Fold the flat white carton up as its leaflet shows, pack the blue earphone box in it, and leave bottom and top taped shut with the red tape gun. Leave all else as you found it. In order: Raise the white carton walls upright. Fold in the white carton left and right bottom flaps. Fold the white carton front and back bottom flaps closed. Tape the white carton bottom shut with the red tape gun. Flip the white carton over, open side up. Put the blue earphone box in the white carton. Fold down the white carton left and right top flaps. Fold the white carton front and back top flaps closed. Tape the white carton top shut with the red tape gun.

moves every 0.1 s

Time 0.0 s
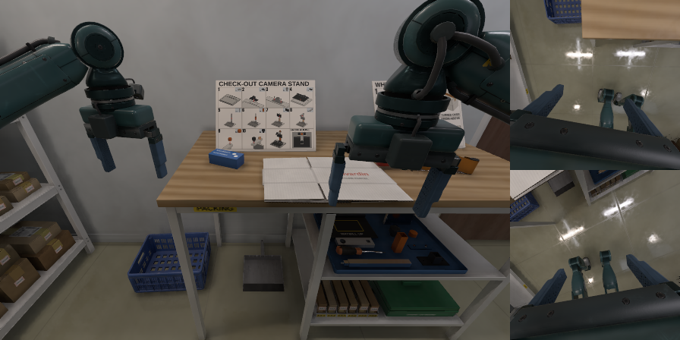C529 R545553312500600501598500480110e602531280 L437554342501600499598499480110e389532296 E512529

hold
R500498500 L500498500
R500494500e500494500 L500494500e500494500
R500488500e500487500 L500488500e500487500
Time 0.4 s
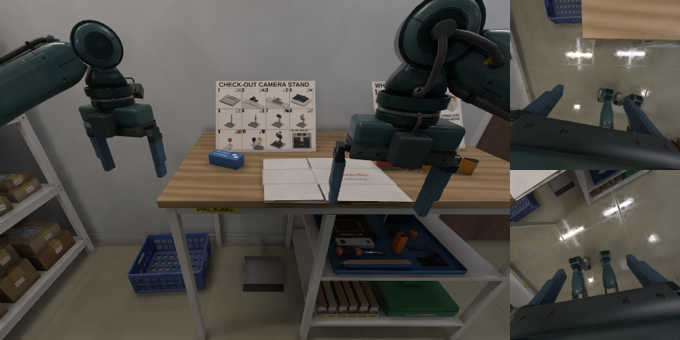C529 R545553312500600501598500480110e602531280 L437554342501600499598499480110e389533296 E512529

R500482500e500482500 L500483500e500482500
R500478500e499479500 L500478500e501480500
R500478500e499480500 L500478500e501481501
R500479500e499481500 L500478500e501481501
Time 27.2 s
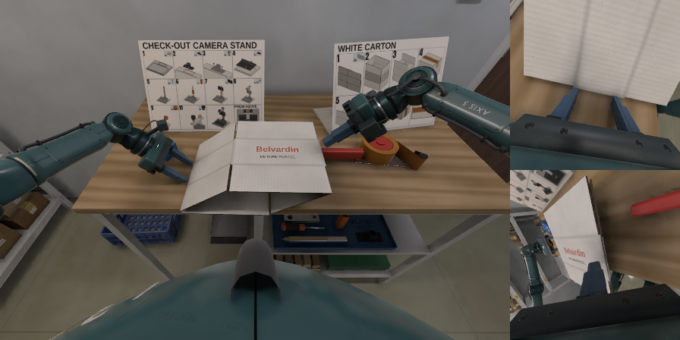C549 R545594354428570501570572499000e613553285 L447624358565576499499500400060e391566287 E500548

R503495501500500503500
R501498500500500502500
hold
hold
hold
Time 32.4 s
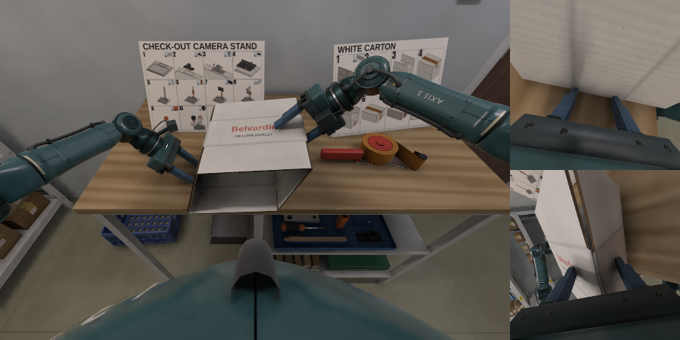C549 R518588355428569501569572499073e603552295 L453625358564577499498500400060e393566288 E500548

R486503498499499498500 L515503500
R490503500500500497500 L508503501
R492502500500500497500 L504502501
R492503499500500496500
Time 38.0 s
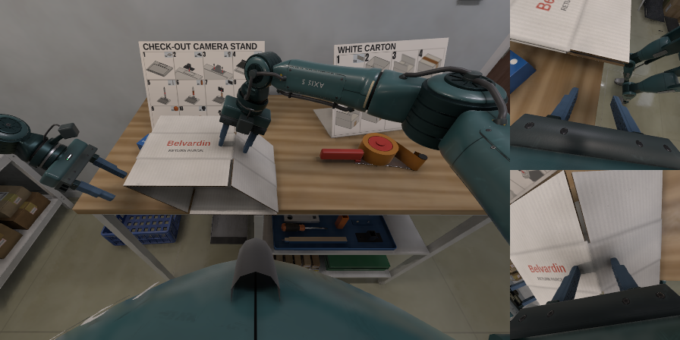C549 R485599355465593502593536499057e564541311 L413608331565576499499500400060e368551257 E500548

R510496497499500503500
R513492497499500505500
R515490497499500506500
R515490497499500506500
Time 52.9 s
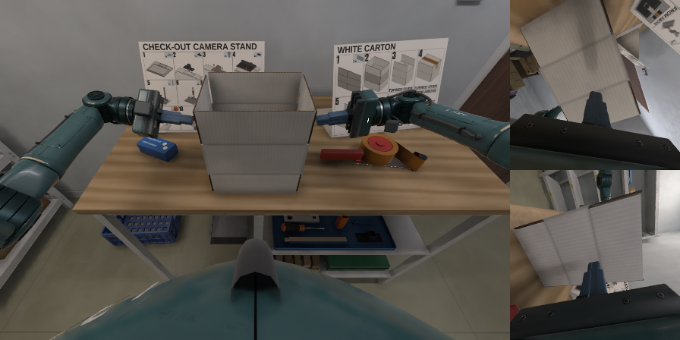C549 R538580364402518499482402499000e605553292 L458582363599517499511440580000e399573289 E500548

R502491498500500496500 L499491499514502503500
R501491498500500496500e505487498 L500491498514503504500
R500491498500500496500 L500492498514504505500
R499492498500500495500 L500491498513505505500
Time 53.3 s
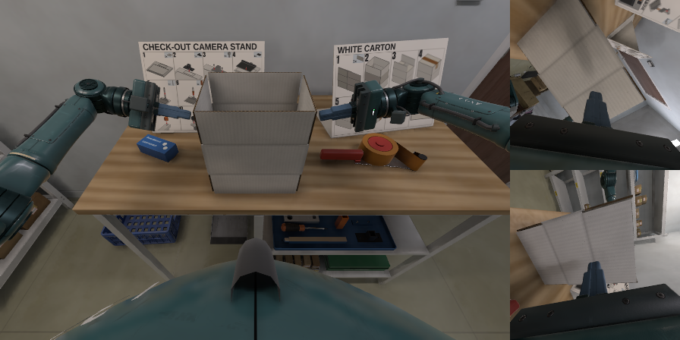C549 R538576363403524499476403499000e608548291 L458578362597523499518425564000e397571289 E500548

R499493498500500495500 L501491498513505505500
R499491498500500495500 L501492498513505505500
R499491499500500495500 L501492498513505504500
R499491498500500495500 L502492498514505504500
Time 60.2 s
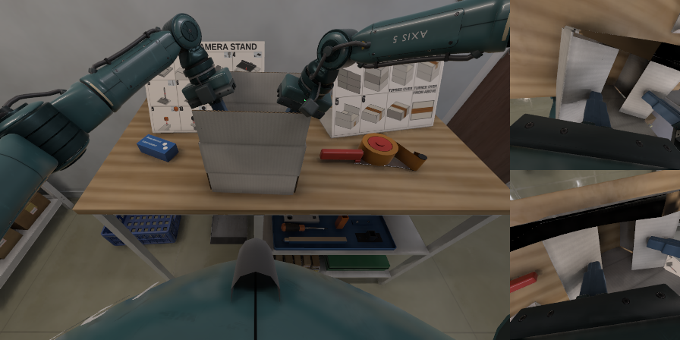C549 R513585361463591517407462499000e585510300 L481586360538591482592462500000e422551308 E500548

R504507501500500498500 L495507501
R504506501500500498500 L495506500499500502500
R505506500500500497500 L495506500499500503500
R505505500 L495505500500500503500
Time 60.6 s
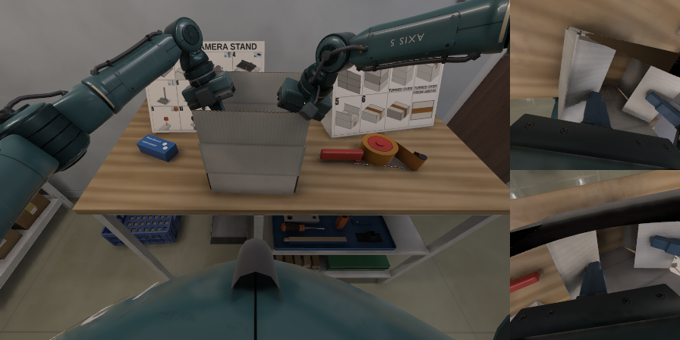C549 R514587360465592517406465499000e584509300 L480588360535592481593464500000e422551308 E500548

R505505500499500497500e502505501 L495504500500500503500
R505505500499500497500 L495504500
R505504501500500497500 L495503501500499503500e498496500
R504503501500500497500 L495503500500499503500
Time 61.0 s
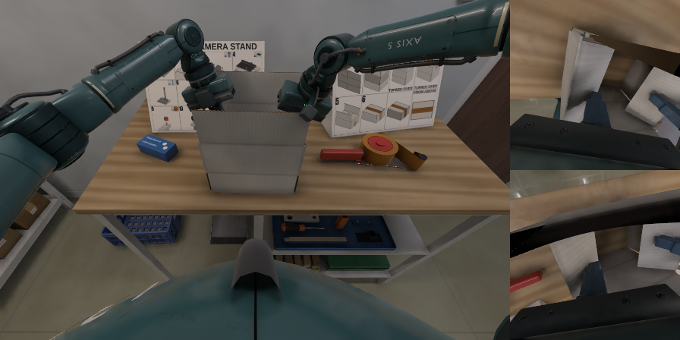C549 R515588360468593517405468498000e584510301 L479589360532593482595467501000e422550308 E500548

R504502500 L496502500
hold
hold
hold
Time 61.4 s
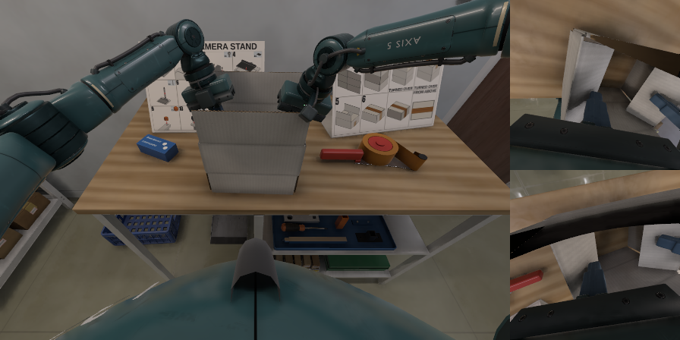C549 R515589360468593517405468498000e584510301 L479589360532593482595468501000e422550308 E500548

R500497500500500501500 L501496501500500499500
R497492500500500503500 L505492500500500497500
R496489500500500504500 L505489500500500496500
R496490500499500504500 L504490500500500496500
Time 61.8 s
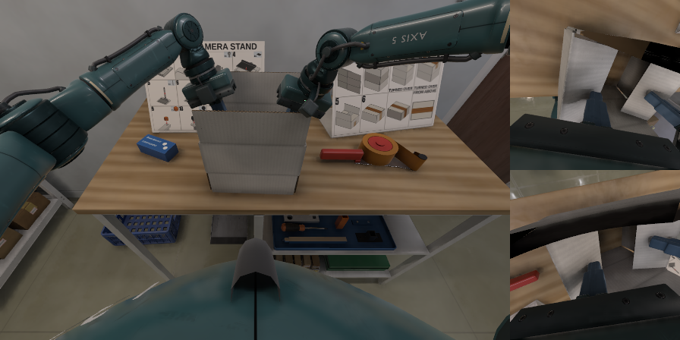C549 R514585360464592517407464498000e585510300 L481586360536592482593464500000e422550308 E500548

R498491500499500503500 L502490501500500496500
R499492500500500503500 L502491501500500497500
R499491500500500503500 L501492501500499497500
R499491500500500503500 L501491500500500497500
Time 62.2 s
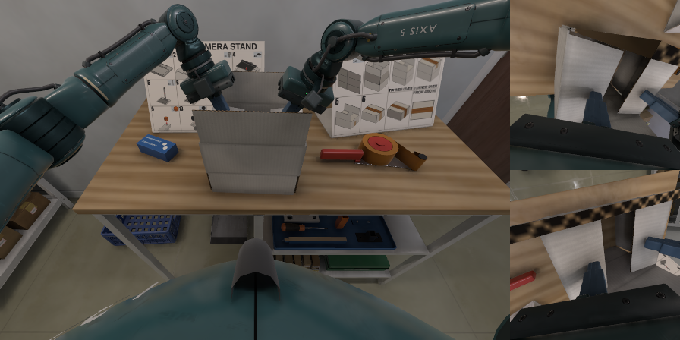C549 R513581360459590517409459499000e587510299 L482581360541589482591458501000e421549308 E500548

R499490501500500503500 L500490500499500497500
R499489500 L500489501499500498500
R500487500 L500488501500500500500
R502485500500500498500 L498485500500500502500
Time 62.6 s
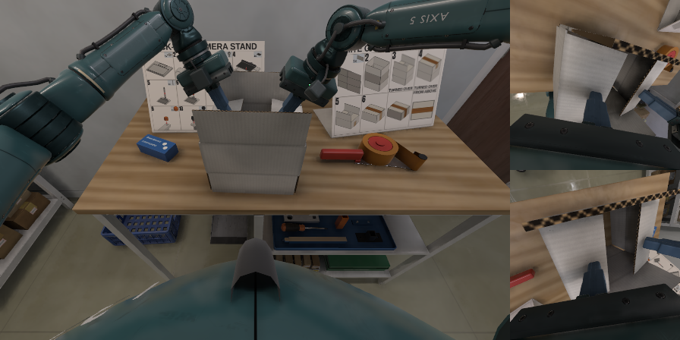C549 R513575360458589517410457499000e589509298 L482576360542589481590457501000e421547308 E500548

R504483500500500497500 L496482499500500503500
R506481500500500497500 L495480499500500503500
R507478500500500497500 L494479500500500503500
R506478500500500497500 L494479500500500503500
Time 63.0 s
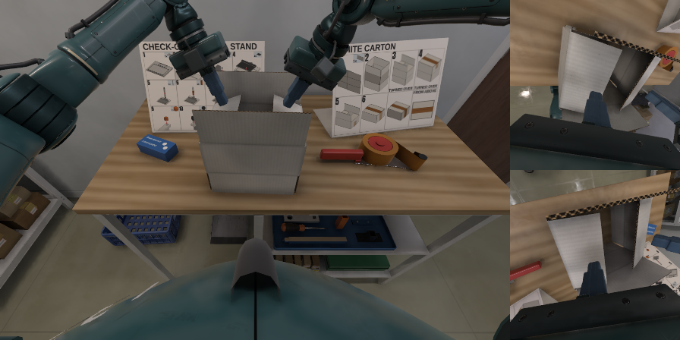C549 R515568360462591517408461499000e588505296 L480568360539590481592461501000e422542309 E500548

R504486500 L496486500
R501496500
R500500501 L500500500
hold
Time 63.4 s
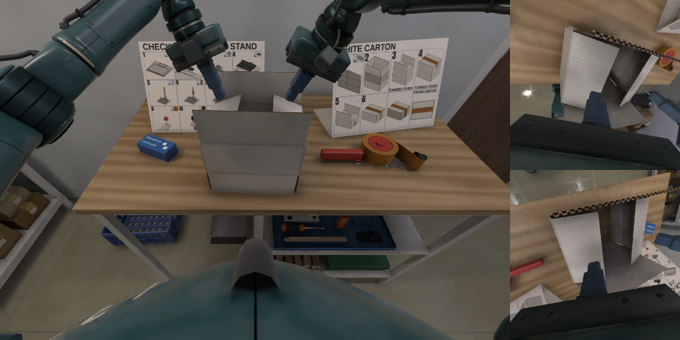C549 R516564360463591517407463499000e588503295 L479565360537591481593462501000e423539309 E500548

R500502500 L500502500
R498509499500502500500 L502510500500502500500
R496518499499503500500 L504518501501503500500
R495520500500503500500 L504520501501503500500
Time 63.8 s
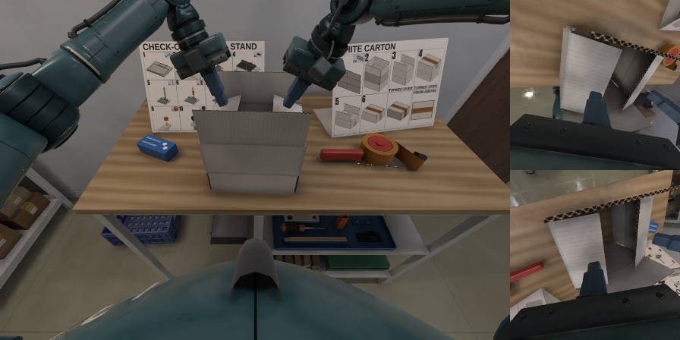C549 R515569360464591517407463502000e588504296 L480570360537591481593462498000e423541309 E500548

R496519500500504500500 L503519500500503500500e500505500
R497517499500504500500 L503516499500504500500
R499515500500503500500 L503514499500503500500
R499513500500502499500 L502513500
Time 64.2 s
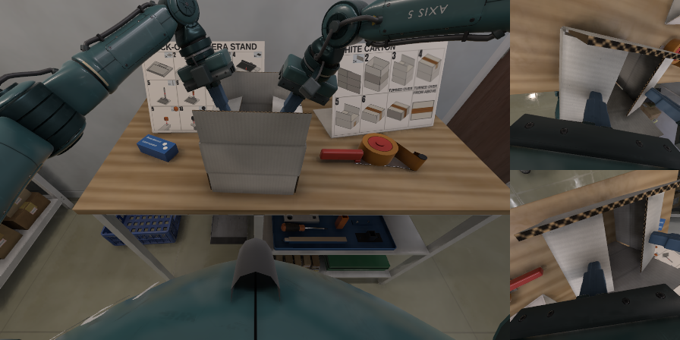C549 R514576360465591519407463506000e586506298 L481577360536591479592462494000e424544309 E500548

R499512500 L501512500500501501500
R499510500499500498500 L500511500500500502500
R499509500 L501510499500500502500
R500510500500500498500 L500509499
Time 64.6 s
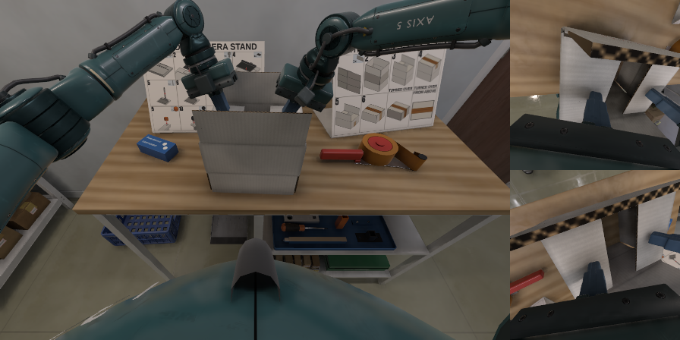C549 R513580360467592519407465507000e585507299 L481581360534592479593464493000e424546309 E500548

R500510500 L500509500500500502500
R501511501500500498500 L499510500500500503500
R502511501500500497500 L499510501500500503500
R502510501500500496500 L498510501500500503500
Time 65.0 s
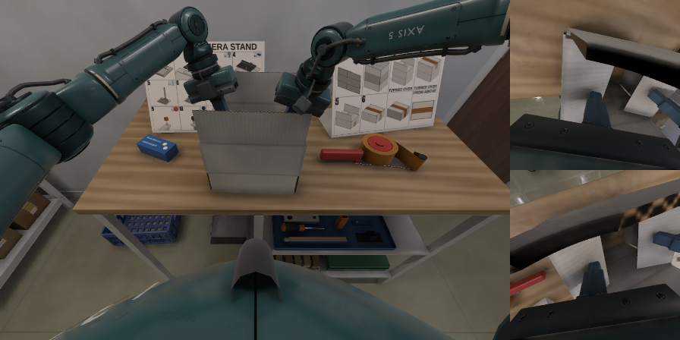C549 R514585361471594519405469507000e583508300 L481585360530593479594468493000e425547309 E500548

R502509500499500496500 L498510500501500504500
R503509500499500496500e498506503 L497510501501500504500
R504509500500500496500 L496509501500500504500
R504509500500500497500 L496508501500500503500
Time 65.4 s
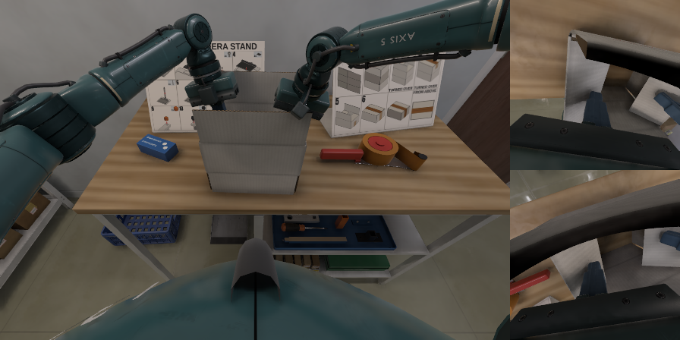C549 R516588360476595519404475507000e582509301 L479588360524595480596474493000e425548310 E500548

R503507501499500497500 L497507501500500503500
R502507500499500497500 L497507501500500503500
R503507500500500497500 L497506501500500503500
R504506500500500497500e499504502 L496505501500500503500
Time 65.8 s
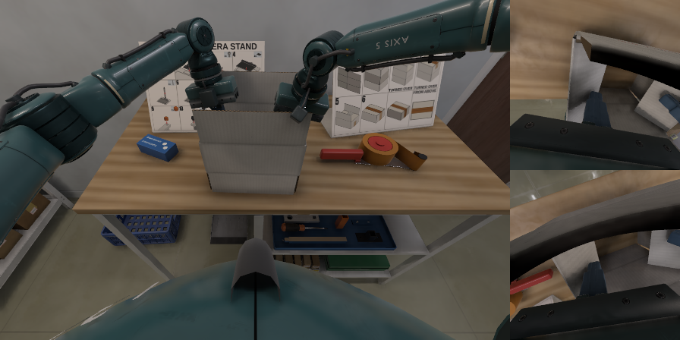C549 R517590360480596518403479507000e580509302 L478590361520596481597478493000e426548310 E500548

R504505500499500497500 L496505501500500503500
hold
R502502501500500499500
hold
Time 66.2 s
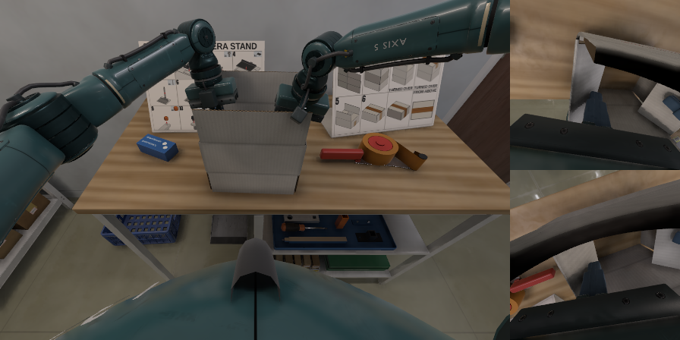C549 R518590360482597518402481507000e580509302 L477590361518596481598480492000e426548310 E500548

hold
R502502501500500498500 L498502501500499502500
R504503500500500497500 L497504501500499503500
R505504500499501497500 L496504501500500503500
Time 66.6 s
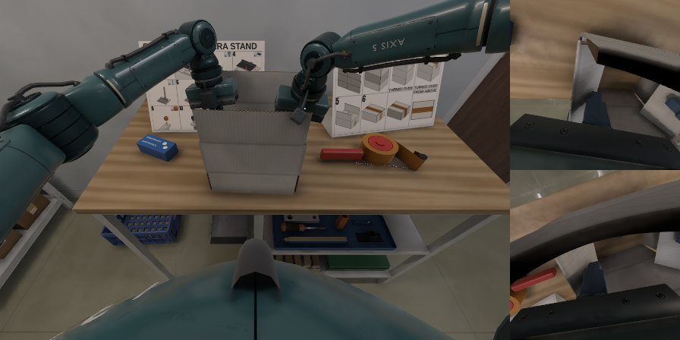C549 R518591360485597518402483507000e579509302 L476591361516597481598482493000e426548310 E500548

R505504500499501497500 L496504501500500503500
R505503500500500496500e500503502 L496504501500500503500
R504503501 L496504501500500503500
R504502501500500498500 L496503500
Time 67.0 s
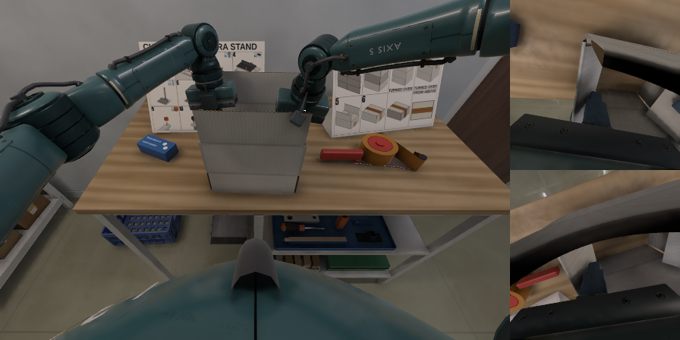C549 R520592360489598518401487507000e579510303 L475592361512597481599486492000e427547310 E500548

L498502500
R501501501 L499501500500499501500
L499501500
hold
R500500501 L500501500
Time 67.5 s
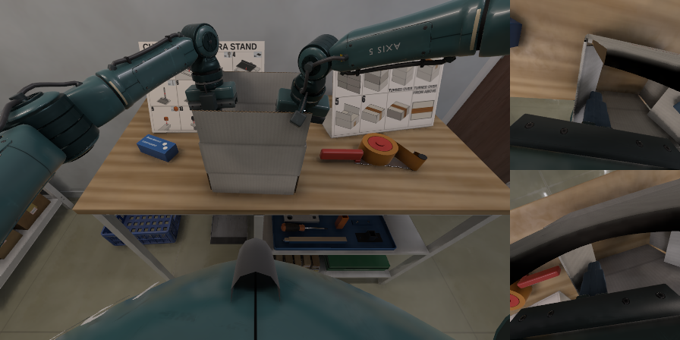C549 R520592360489598518401488507000e579510303 L475592361511598481599487493000e427548310 E500548

R496498501500500502500 L503498500499500498500
R493495501500500505500 L507495499499500495500
R492493501500500506500 L509493499500500494500
R492491501501500505500 L508492499500500495500
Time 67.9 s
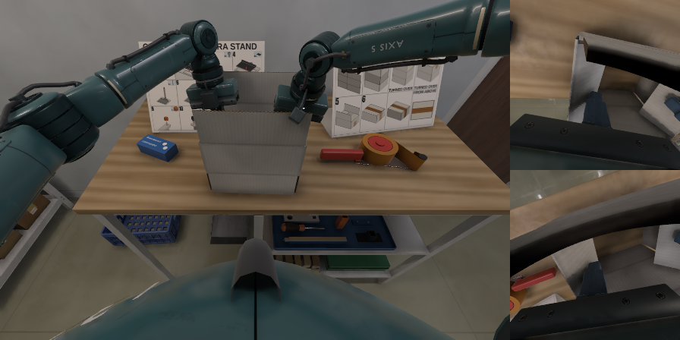C549 R517590360483597517402482507000e580511302 L478590360517597481598481493000e427548310 E500548

R493490501501500504500 L507491500499500496500
R494489501500500503500 L506490500499500496500
R495488501500500503500 L505489500500500497500
R496488500500500503500 L504488500500500497500
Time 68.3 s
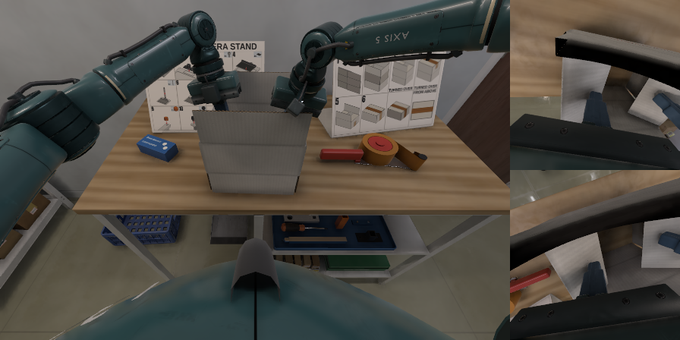C549 R514586360478596518403477507000e581510302 L481586360523595480597475493000e427547310 E500548

R497488500500500503500 L504487500500500497500
R497487500500500503500 L502486500500500497500
R500484500500503501500 L500484501
R503481500500506499500 L497481501500500499500
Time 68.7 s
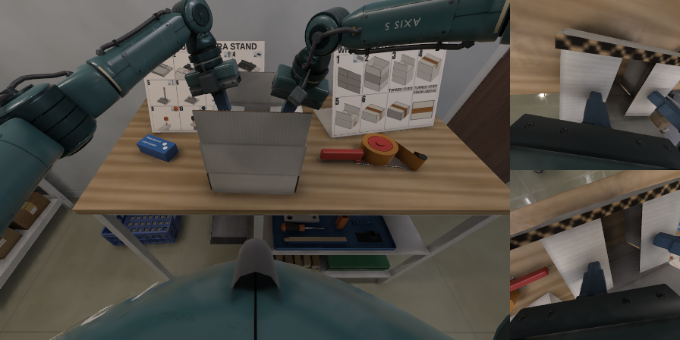C549 R514580360475595518404473509000e582508300 L481580360527594480596471493000e427544310 E500548

R506478500500507498500 L495478500500500498500
R507477501500508498500 L493478499e494486500
R507478501500508499500 L493479499500500499500
R506481500500507499500 L493481500500500499500
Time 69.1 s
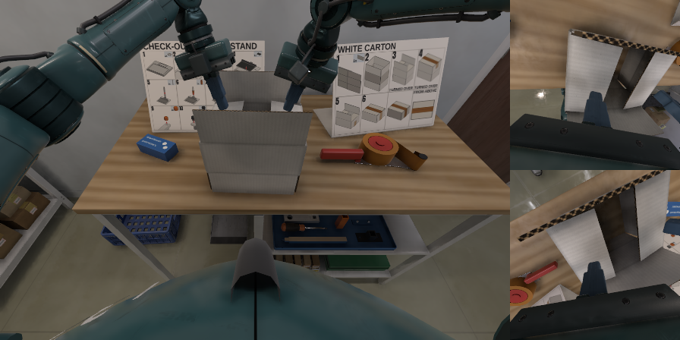C549 R517569361480596521405475520000e583502297 L479570360529594480595469493000e425539310 E500548

R503489500500504499500 L496489500499500499500
hold
L500500500
hold
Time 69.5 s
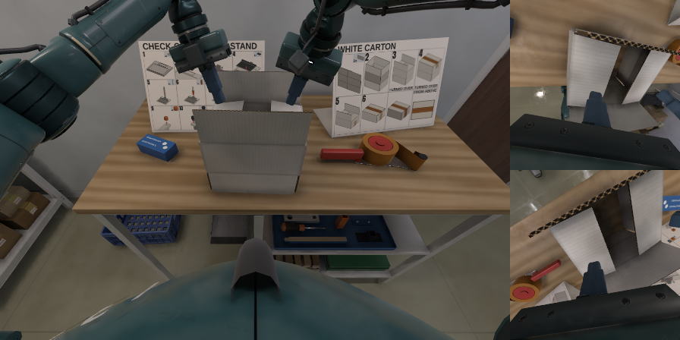C549 R517567361481596522406476524000e582501296 L478567360530593479595468493000e425537310 E500548

R500499500499501500540 L499499500
R500494499497506499500 L497494500500500499500
R500489497495511498500 L494488501500500498500
R499487495494512497500 L493485500500500497500
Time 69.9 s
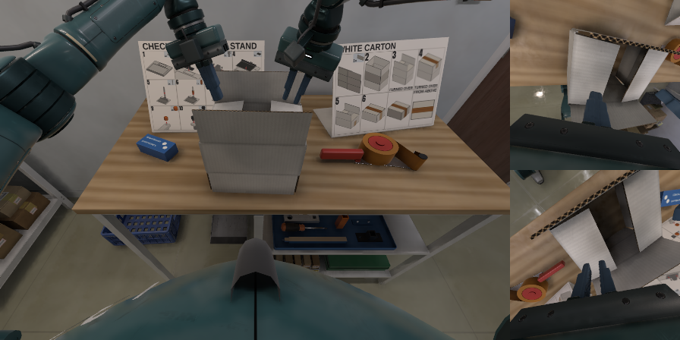C549 R517564360485597519408479533020e580499296 L476564360531593479594467493000e424536309 E500548

R497487494494512497500 L494486499500500497500
R496487494494513498500 L494486499500500497500e493492498
R495488493494513498500 L493487499500500497500
R494490491494513497500 L493488499500500498500e493491497
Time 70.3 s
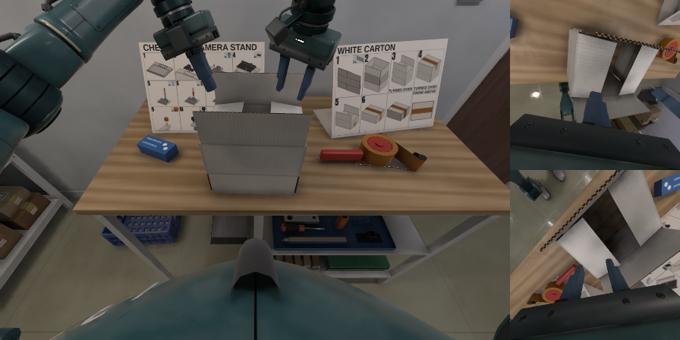C549 R516559358491599513416486552040e574496296 L473559360535591480593463493000e421535309 E500548

R493491491494513497500 L493489499499500498500
R493492491494513497500 L493490499499500497500
R493493491494513497500 L493492498500500497500
R494496491494513498500 L492495498500500497500
